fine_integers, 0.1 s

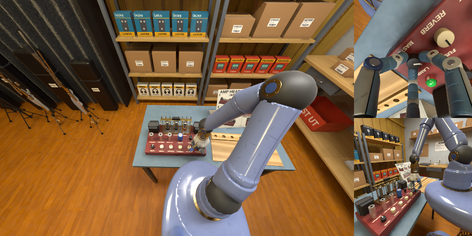R 333 10 76, 0 -1 -100, 97 25 0, 21, tips 0 -18 147, 17 9 147, -16 9 147. Base. Head 0 52. Camera 15 151 794, 61 0 -79, 0 -100 0
33334,987,7607,19204,24780,-39,2119,0,-1773,14652,1715,949,14660,-1603,914,14652,0,0,0,11,9093

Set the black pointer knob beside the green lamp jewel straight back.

33339,990,8385,19208,24774,-35,2470,0,-1911,14554,1915,1049,14560,-1803,1014,14552,2,1,-1,7,9093
